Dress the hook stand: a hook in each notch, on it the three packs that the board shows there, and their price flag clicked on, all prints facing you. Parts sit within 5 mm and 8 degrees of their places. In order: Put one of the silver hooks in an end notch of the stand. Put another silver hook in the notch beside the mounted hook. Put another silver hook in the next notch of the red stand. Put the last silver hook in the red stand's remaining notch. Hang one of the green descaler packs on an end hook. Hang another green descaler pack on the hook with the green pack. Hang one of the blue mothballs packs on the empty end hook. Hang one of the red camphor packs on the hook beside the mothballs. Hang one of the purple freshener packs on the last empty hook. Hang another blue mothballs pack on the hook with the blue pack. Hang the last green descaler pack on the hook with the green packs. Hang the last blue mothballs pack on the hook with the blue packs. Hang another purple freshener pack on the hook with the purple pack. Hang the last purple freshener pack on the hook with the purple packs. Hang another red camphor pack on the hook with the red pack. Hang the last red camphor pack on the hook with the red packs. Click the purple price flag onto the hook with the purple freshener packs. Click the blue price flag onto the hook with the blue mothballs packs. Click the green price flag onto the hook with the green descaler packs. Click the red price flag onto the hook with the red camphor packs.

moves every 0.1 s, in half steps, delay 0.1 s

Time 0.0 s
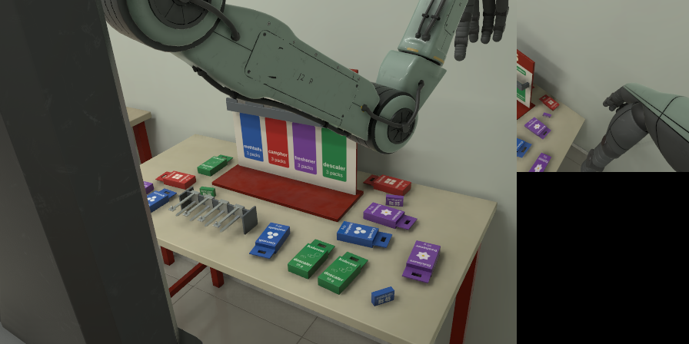C528 R597565487500600500557500582115t519487648i527625649m505626650r484626645e541577433

hold
B500500503
B501500511
B503500523
R498500504 B504500534
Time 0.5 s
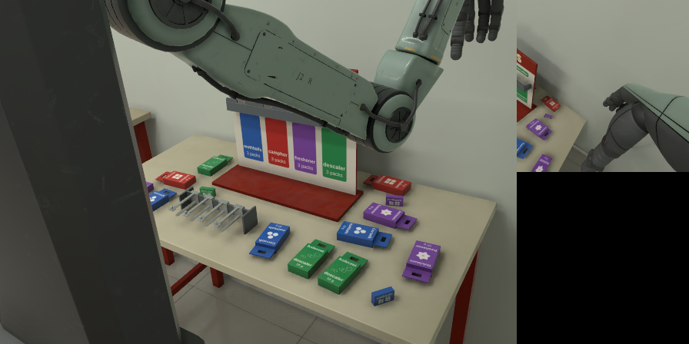C528 R595565490500600501555500583115t519487648i527625649m505626650r484626645e541577434

B504500543
B505500550
R497500500 B506500555
R497500500 B507500559
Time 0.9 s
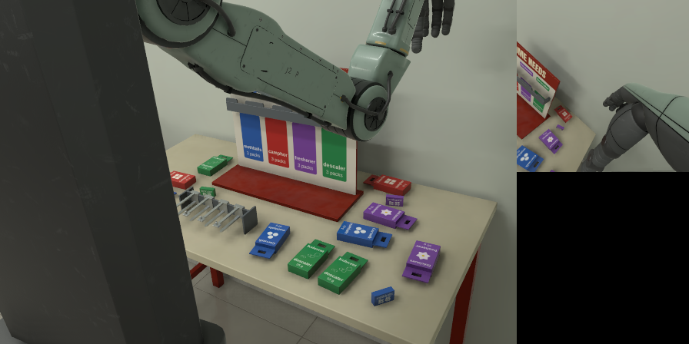C528 R578565510500600500543500590115t519487648i527625649m505626650r484626645e533577446

R498500501 B507500561
B506500560
B506500557
B506500552
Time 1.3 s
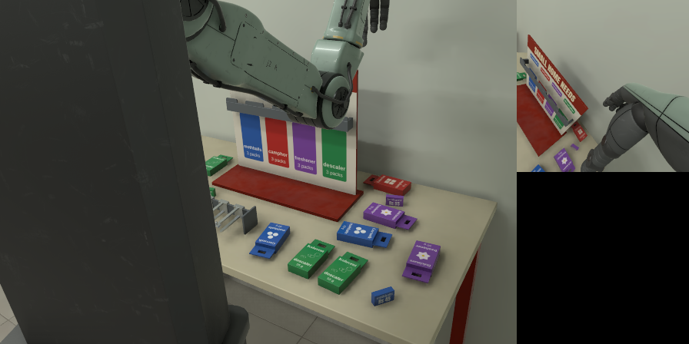C528 R552565533500600500526500597115t519487648i527625649m505626650r484626645e520577461

B505500545
B504500536
R502500499 B503500526
R503500498 B502500516
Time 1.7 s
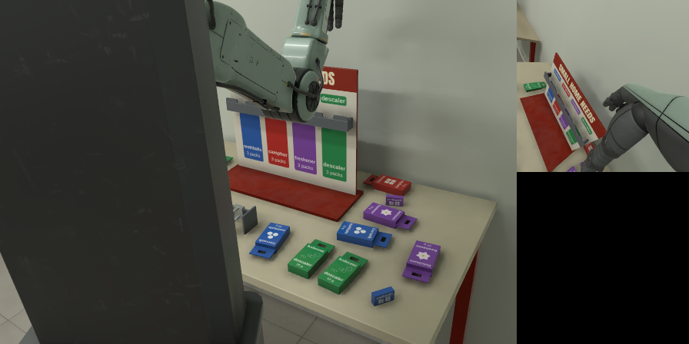C528 R532565545500600500513500599115t519487648i527625649m505626650r484626645e508577470

R505500496
hold
hold
hold
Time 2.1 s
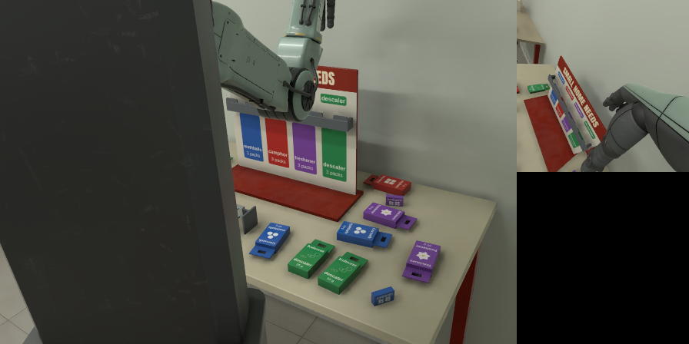C528 R529565546500600500511500599115t519487648i527625649m505626650r484626645e506577472

hold
hold
B501500504
B503500513
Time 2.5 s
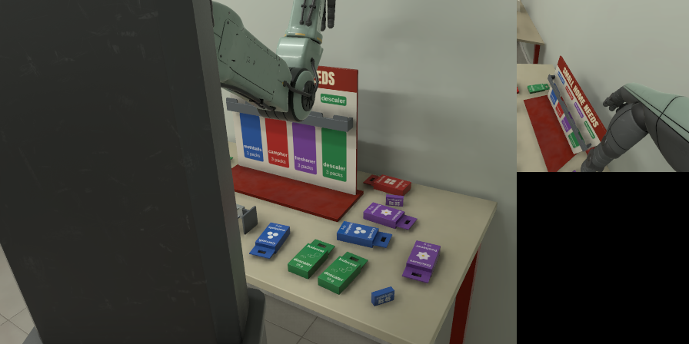C528 R529565546500600500511500599115t519487648i527625649m505626650r484626645e506577472

B505500524
B507500535
R495500504 B509500544
R494500502 B510501551
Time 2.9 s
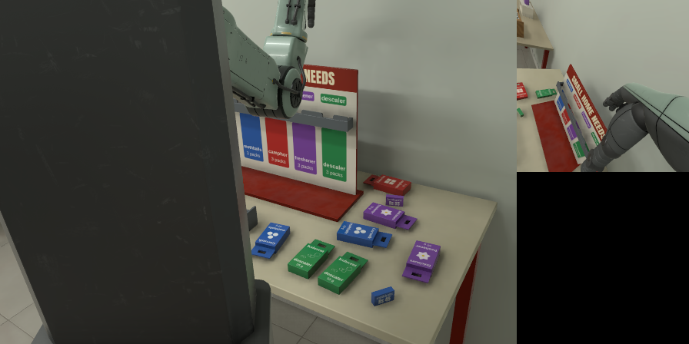C528 R516565554500600500503500600115t519487648i527625649m505626650r484626645e500577476

B511501556
B512501560
B513501561
R498500501 B513501560
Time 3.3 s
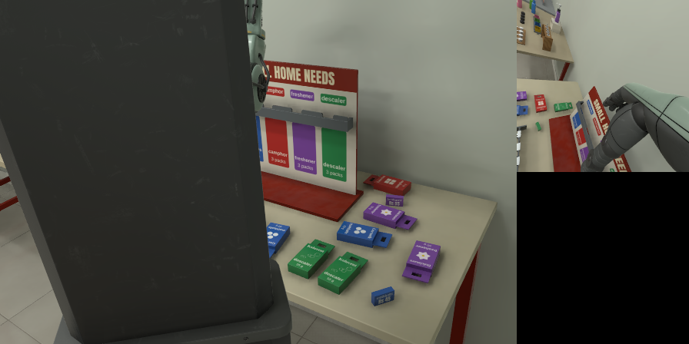C528 R484565565500600500485500599115t519487648i527625649m505626650r484626645e483577486

B512501556
B511501552
B509501545
R503498498 B507500536
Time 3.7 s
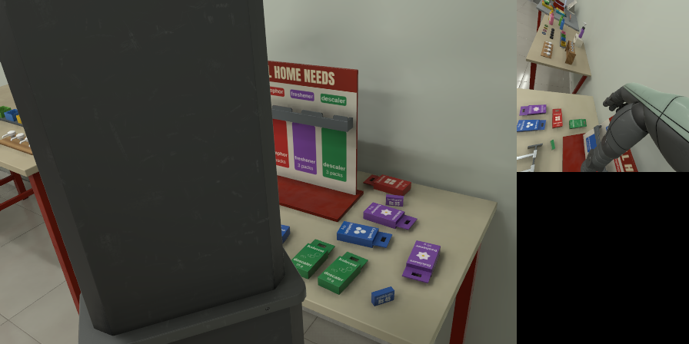C528 R451565572500600500468500595115t519487648i527625649m505626650r484626645e464577494

B505500526
B504500516
R504500499
hold
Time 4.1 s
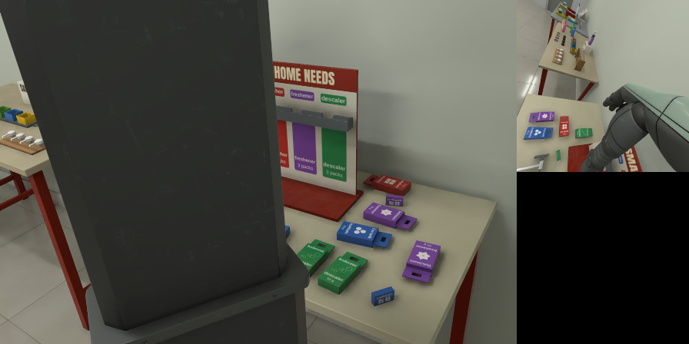C528 R439565572500600500462500592115t519487648i527625649m505626650r484626645e454577496

hold
hold
hold
hold
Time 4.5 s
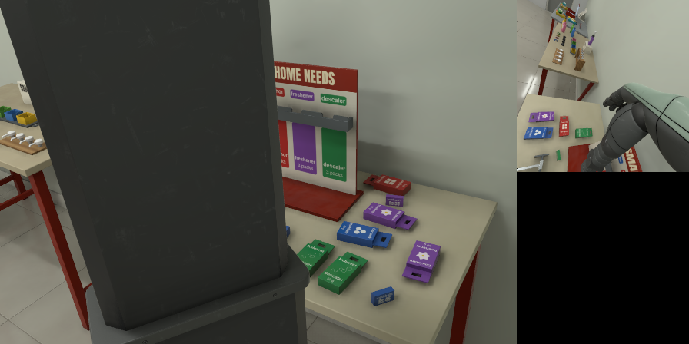C528 R439565572500600500462500592115t519487648i527625649m505626650r484626645e454577496

R500498500
R500488500e500488500
R500472500e500472500
R500458500e501460502
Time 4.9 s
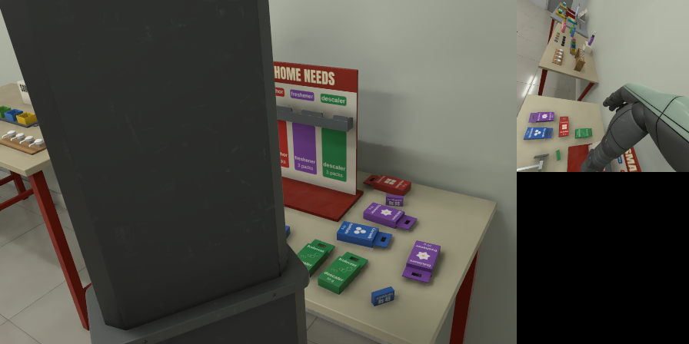C528 R439563573500600500462500593115t519487648i527625649m505626650r484626645e455576496

R499450498e501454504
R499452498e500456503
R500458500e500460500
R500462500e500462500
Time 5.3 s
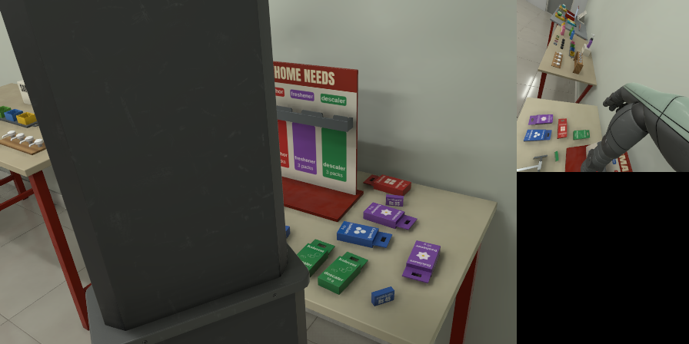C528 R439552572500600500462500593115t519487648i527625649m505626650r484626645e455566497

R500464500e500462500
R500470500e499466496
R500482500e500478493
hold
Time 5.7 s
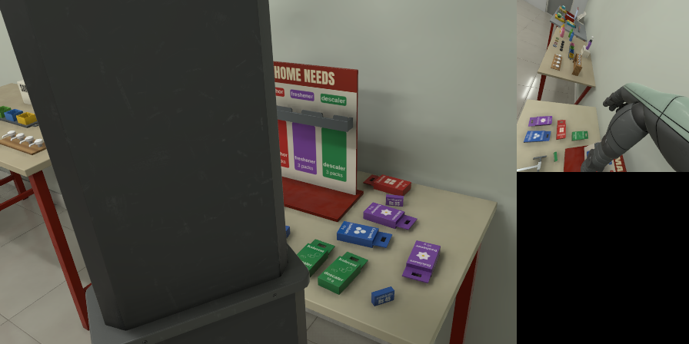C528 R439545572500600500462500592115t519487648i527625649m505626650r484626645e454558496

hold
hold
hold
hold
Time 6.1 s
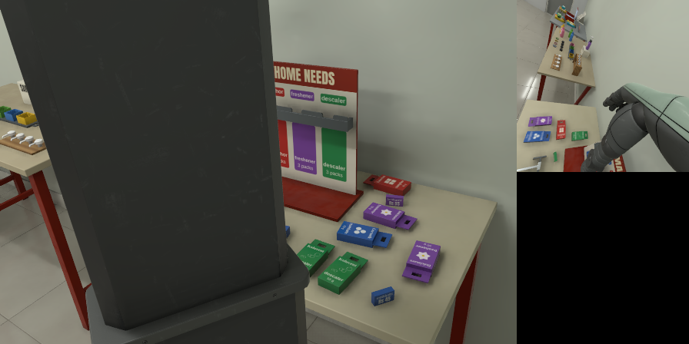C528 R439545573500600500462500593115t519487648i527625649m505626650r484626645e454557496

hold
Ri501500500m501500500r500488501
Ri502500500m502500500r500451492
Ri503500500m502500500r501431465
Rm502500500r503443438
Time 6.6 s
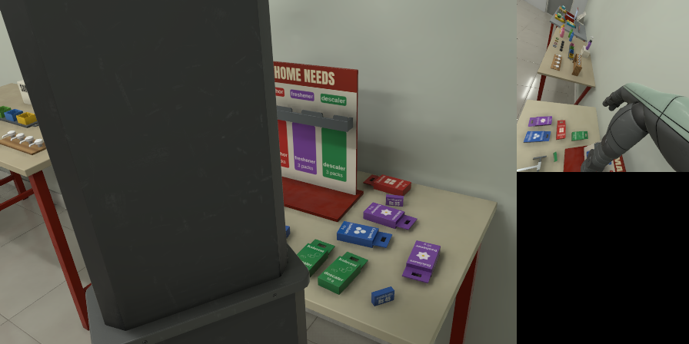C528 R439545572500600500462500593115t519487648i529625649m507626650r484589642e454557496

Rr501475447
hold
Rr501500492
Ri500499500
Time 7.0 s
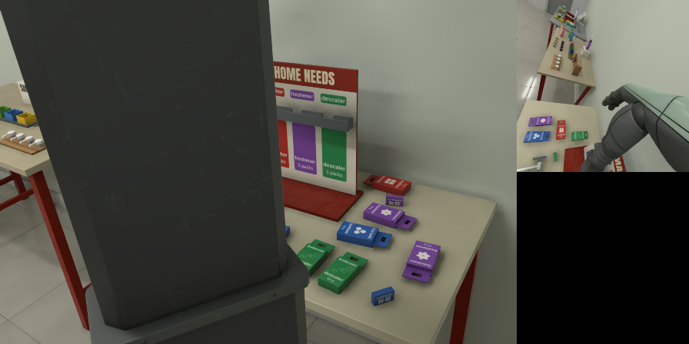C528 R439545572500600500462500593115t519487647i530625649m508626650r486548581e454557496

R500504500500504500500t500504501i500494501m500496500
R500510497501510502500t500507501i500491501m500493500
R499516496505516504500t500509501i500489500m500490500
R501522494506522505500t500510500i500490500m500490500
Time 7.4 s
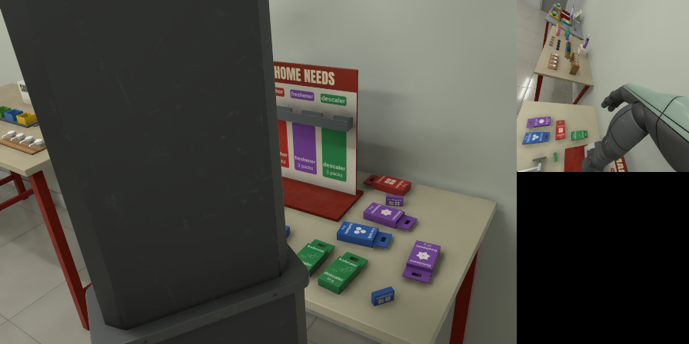C528 R439546572499600501467499594106t520493649i530616650m508620650r487548580e454558495

R501528494506526505500t500510500i500490500m500490500
R501530492505526504500t500510500i500490500m500490500
R500528493505526504500t500510500i500490500m500489500
R498528494506526505500t500511500i500490500m500489500
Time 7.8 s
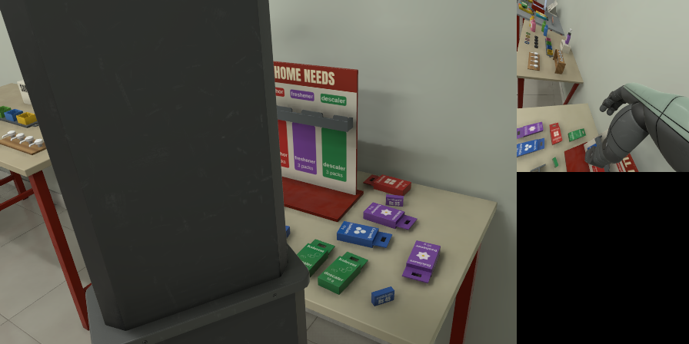C528 R439552571496600506486493599080t520506649i530603650m508607650r487548580e452566488

R500528493506526505500t500511500i500490500m500489500
R500528493505526504500t500510500i500495500m500490500
R498528494505526504500t500503500i500496500m500495500
R498530494506526505500t500502500m500497500
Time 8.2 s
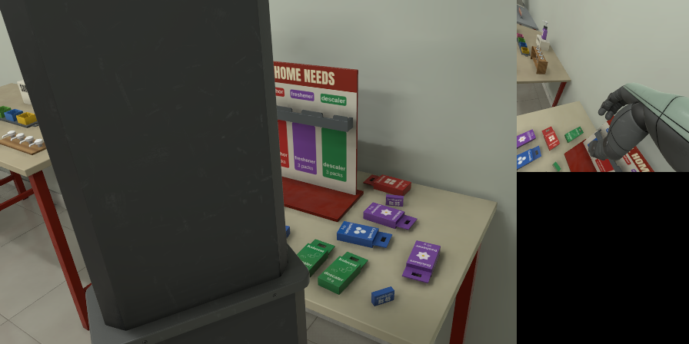C528 R439559570494599512507488599055t520519649i530593650m508593650r487548580e449573481

R498530491508526504500t500499500i500499500m500499500
R499530488505526504500t500509499i500495499m500495499r500500498
R497528490505526504500t500501500i501500500m500499500r500501500
R498528491506526505500t500503500i500499500m500499500r500500501
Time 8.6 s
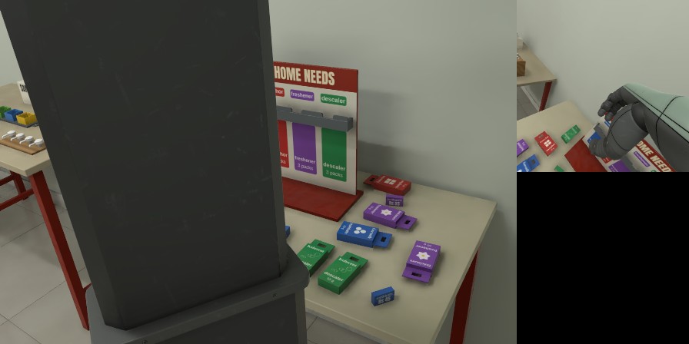C528 R439565568493598518528484595047t520523648i530589650m508589649r487548579e446579473

R498530491506526505500t500498500i500502500m500502500r500500501
R500530493505526504500m500501500
R501530494505528504500
R498530494505528504500
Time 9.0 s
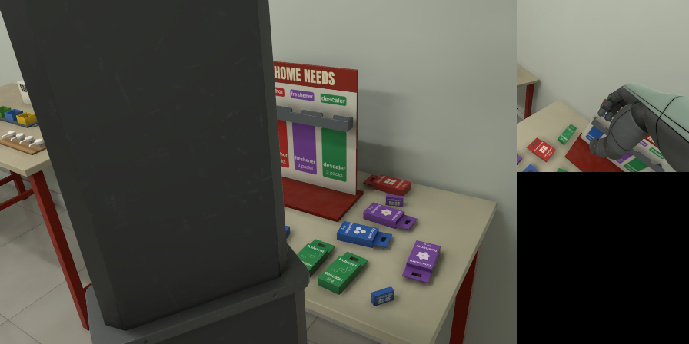C528 R439572567493597524547482586050t520521648i530590650m508590650r487548580e443583466

R497530492505526504500
R500530493506526505500
R500528493508526504500
R500528493505526504500
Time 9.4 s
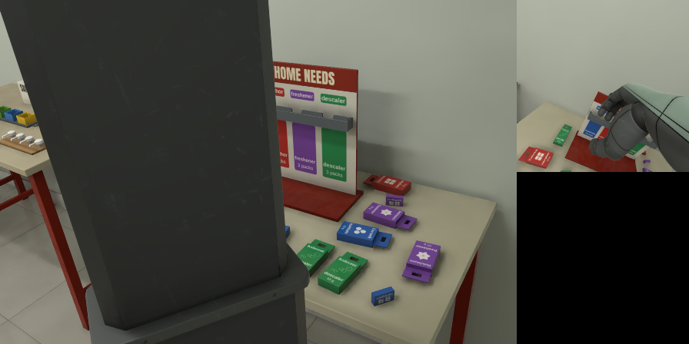C528 R439578566495595530565480573050t520521648i531590650m508591650r487548580e441586461

R498528494505526504500
R497530492506526505500
R497530492506526505500
R500528493505526504500
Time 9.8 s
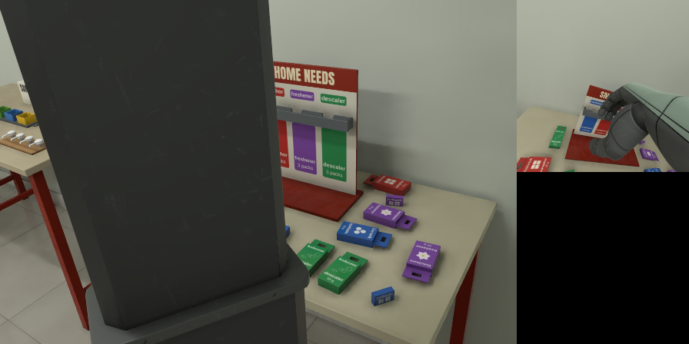C528 R438585564499594535579479558050t520521648i531590650m508591650r487548580e439588457

R500530493505526504500
R498530494506526505500
R498528494506526505500
R497528492505526504500
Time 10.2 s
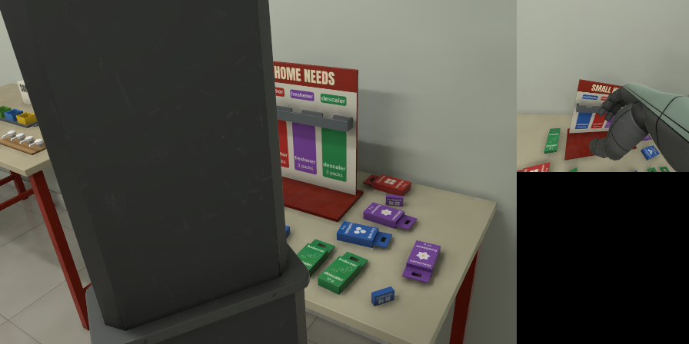C528 R438591563503592540590480539050t520521648i531590650m508591650r487548580e438589455

R498528491504526505500
R498528491505526506500
R497530492506526505500
R498530494506526505500
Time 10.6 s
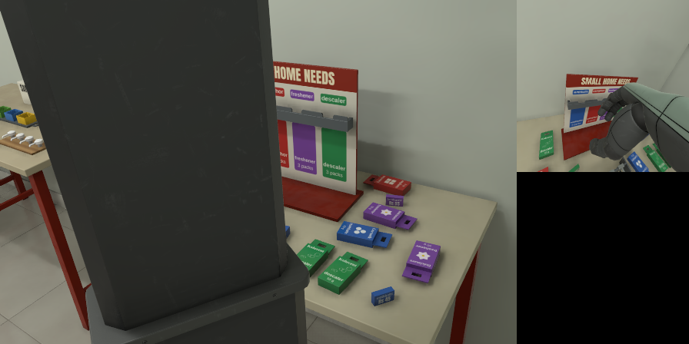C528 R438598561508590543597483519050t520521648i531590650m508591650r487548580e436588455

R498528494505528504500
R496528495505526504500
R498528494505526506500
R500528493505526506500
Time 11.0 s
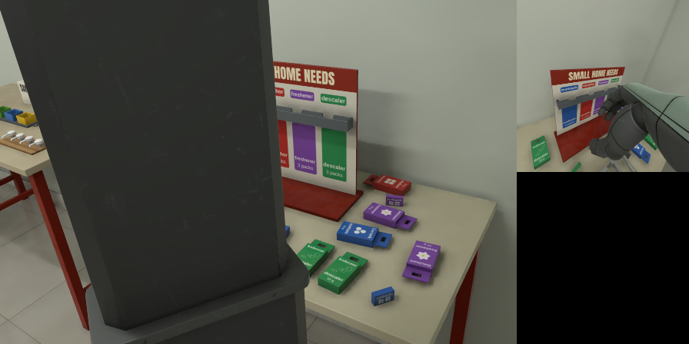C528 R438604560514588545599485498050t520521648i531590650m508591650r487548580e433587456

R500526493506526505500
R498526494506526505500
R496528495504526505500
R496526495504526505500
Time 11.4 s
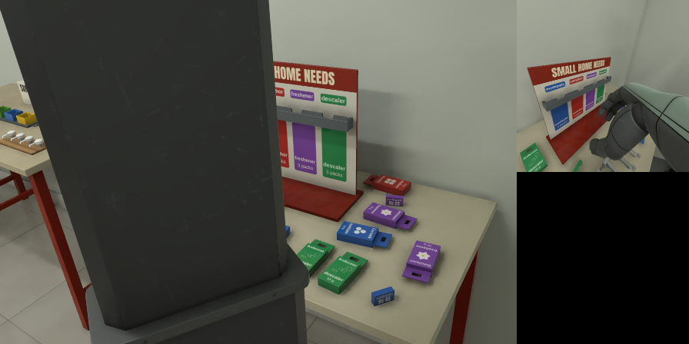C528 R438610559520586546597490477050t520521648i531590650m508591650r487548580e432585459

R496526495505526506500
R498526494505526506500
R498526494506526505500
R497528492506526505500
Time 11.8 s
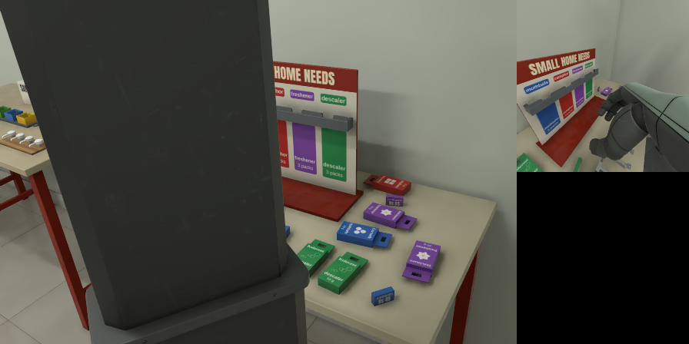C528 R437616557526585545590495457050t520521648i531590650m508591650r487548580e429582464

R496524495504522505500
R498520497502518503500
R499512498502510503500
hold
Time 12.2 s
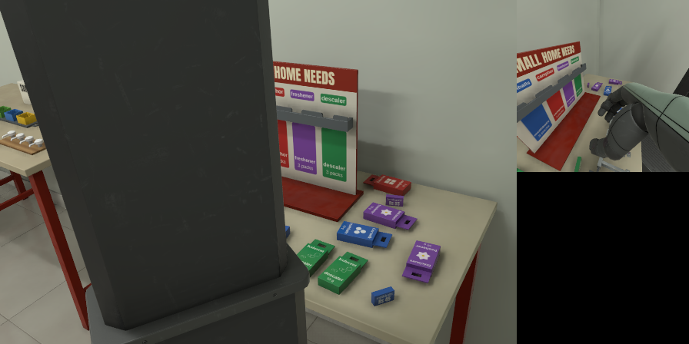C528 R437621556531584544582500443050t520521648i531590650m508591650r487548580e428579468

hold
R500502497
R498516497
R495534496
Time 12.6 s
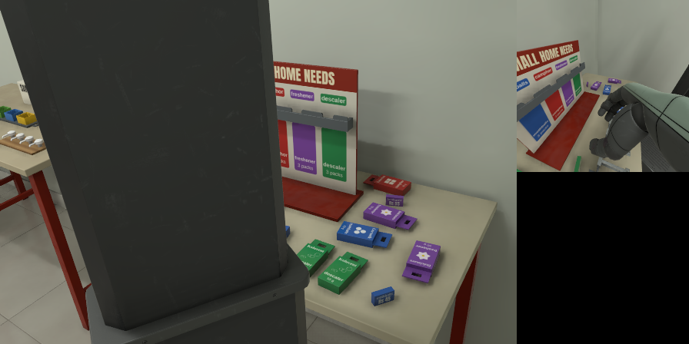C528 R437622556530585544582500443050t520521648i531590650m508591650r487548580e428579468

R492552493
R490566487
R488570484
R488570484
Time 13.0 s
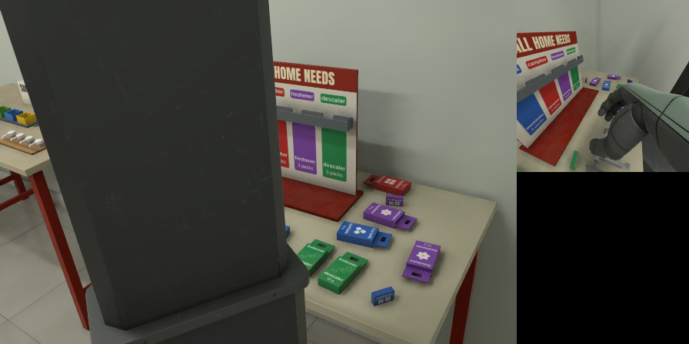C528 R435635554531584544582500443050t520521648i531590650m508591650r487548580e427580467

R488572484
R489570486
R492556489
R495538494
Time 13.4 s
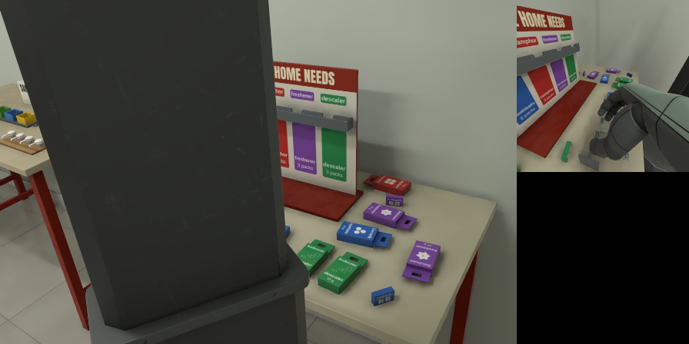C528 R433650551531584544582500443050t520521648i531590650m508591650r487548580e425579467

R498520497
hold
hold
hold
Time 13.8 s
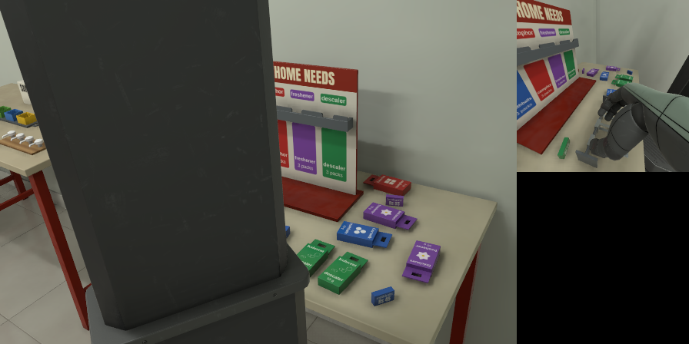C528 R432654550530584544582500443050t520521648i531590650m508591650r487548580e424578468

hold
B500500501
R504500499500502500500 B501500503
R508500497 B502500506
R509500498 B503500508
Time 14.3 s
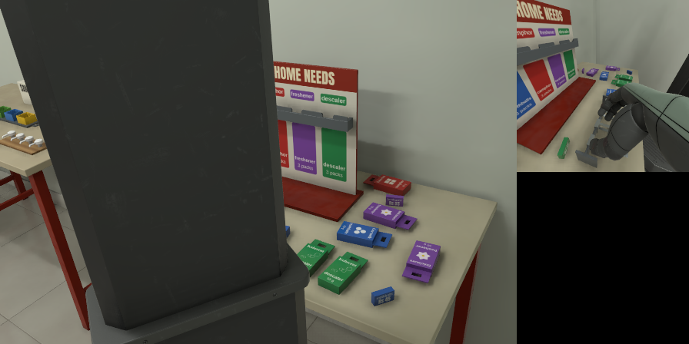C528 R432654550530585544582500443050t520521648i531590650m508591650r487548580e424578468

R512500496500502500500 B503500510
R518500497500504500500 B504500511
R524500495 B505500513
R529500496500504500500 B505500515
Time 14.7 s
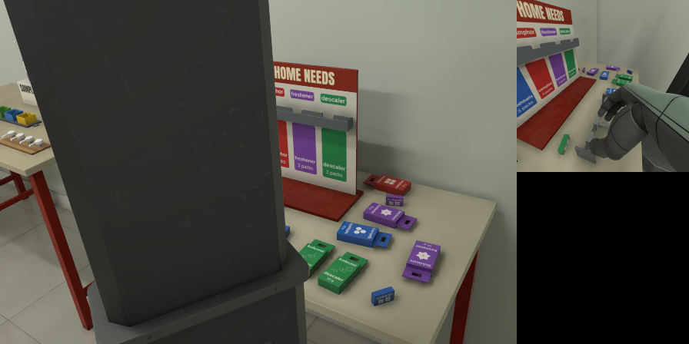C528 R430654550529585544583500444050t520521648i531590650m508591650r487548580e423579467

R531500494500506500500 B505500517
R535500494500506500500 B506500518
R541500494499506498500 B507500519
R542500496499508498500 B507500520
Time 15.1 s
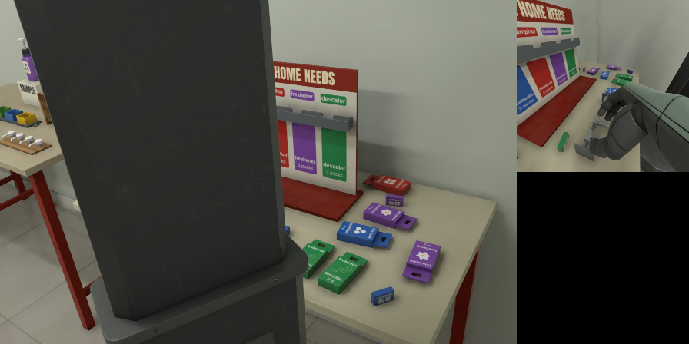C528 R428654549529585544584500445050t520521648i531590650m508591650r487548580e423582466

R545500496500508500500 B507500522
R548500494500508500500 B507500523
R552500493502508499500 B508500523
R554500495502508499500 B508500523
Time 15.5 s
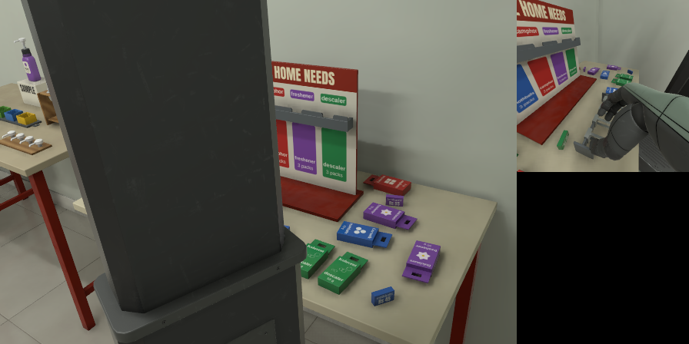C528 R427654549528585544584500446050t520521648i531590650m508591650r487548580e422584465

R555500497500510500500 B508500523
R555500497500510500500 B508500523
R554500495499508498500 B508500523
R554500495500508497500 B508500523
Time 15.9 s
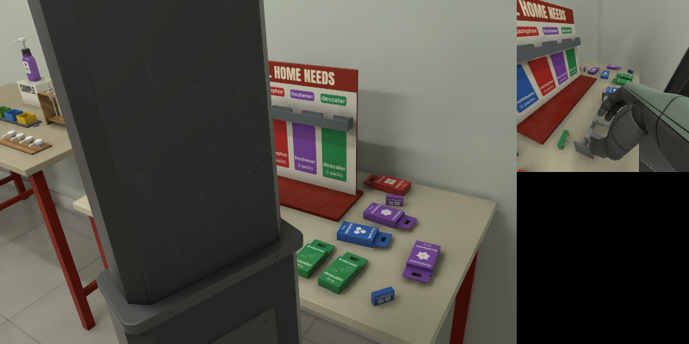C528 R427654549528585544584500446050t520521648i531590650m508591650r487548580e422587463

R554500495502510499500 B508500522
R552500496500510500500 B508500522
R552498499500510500500 B507500521
R550500497500508500500 B506500520
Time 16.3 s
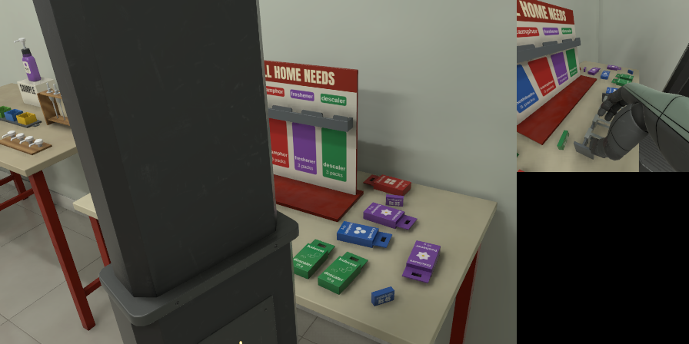C528 R427654549528585544584500446050t520521648i531590650m508591650r487548580e421588462

R549500496500508500500 B506500518
R546500495502508499500 B506500517
R542500499502508499500 B506500515
R537500500499508498500 B505500513
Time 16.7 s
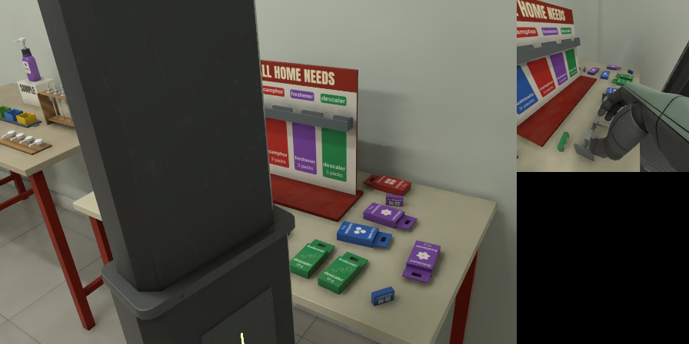C528 R428654549528585545584501445050t520521648i531590650m508591650r487548580e420590461

R534500499499506498500 B504500512
R530500500500504500500 B503500510
R526498498500504500500 B503500508
R522498499502504499500 B502500505
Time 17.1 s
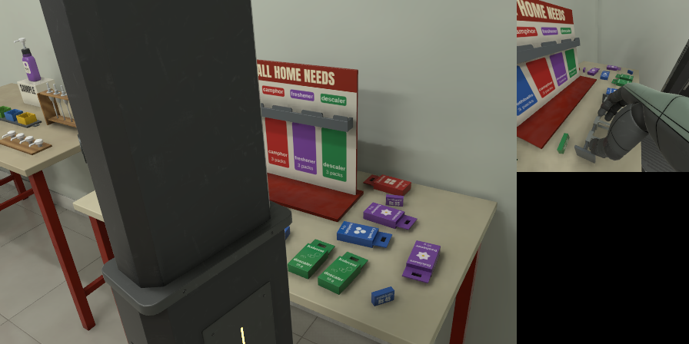C528 R430654550529585544583500445050t520521648i531590650m508591650r487548580e420590462

R517500500502504499500 B501500503
R512500503500504500500
R507500502 B501500501
R504500499 B502500500
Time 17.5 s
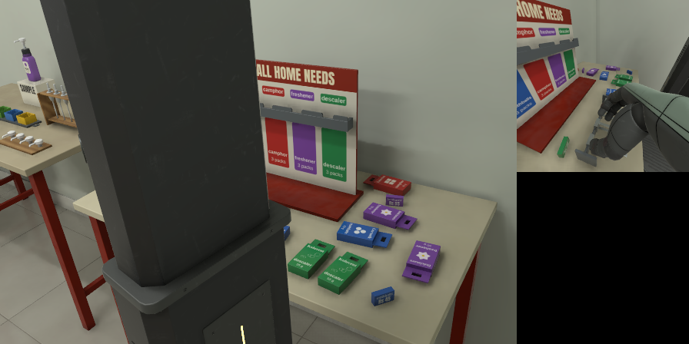C528 R432654550530585544582500443050t520521648i531590650m508591650r487548580e420591462

R506500495 B503500500
R506500495 B504500500
R508500494 B505500500
R508500491 B506500500
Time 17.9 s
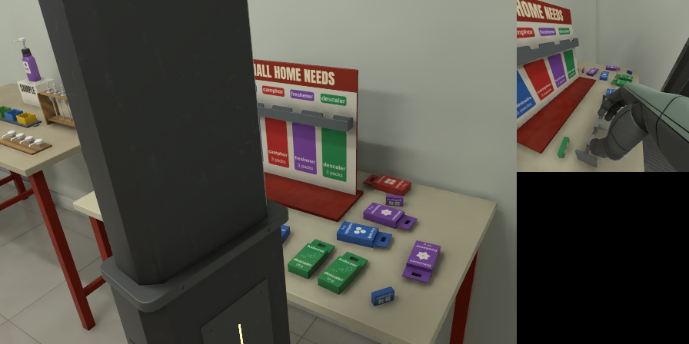C528 R432654550530585544582500443050t520521648i531590650m508591650r487548580e420591462

R512500489 B508500500
R513500488 B509500500
R515500486 B510500500
R515500484 B511500500
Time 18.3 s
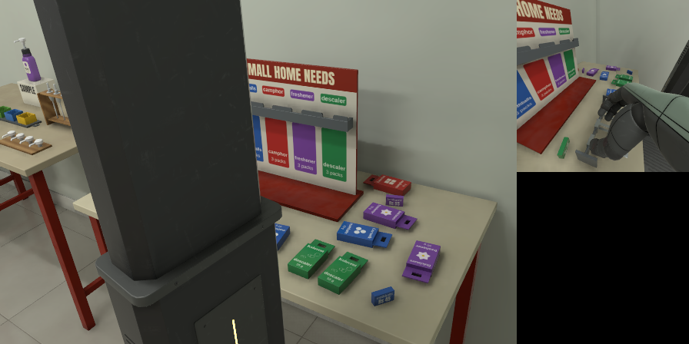C528 R432654550530585544582500443050t520521648i531590650m508591650r487548580e419592461

R517500482 B512500501
R517500482 B513500501
R518502481 B513500501
R520500480 B514500500
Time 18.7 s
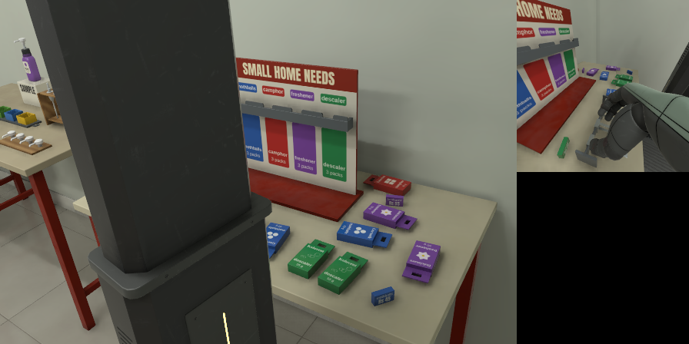C528 R432654550530585544582500443050t520521648i531590650m508591650r487548580e418594460

R522500479 B515500500
R522500479 B515500500
R522500479 B516500501
R523500478 B516500501
